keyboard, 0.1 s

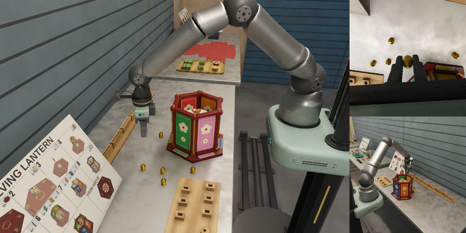R -116 553 811, -1 100 0, -6 0 100, 18. Base. Camera 1514, 0 52 86, 100 0 0

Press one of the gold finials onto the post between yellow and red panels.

> d12 r15 w16 x18
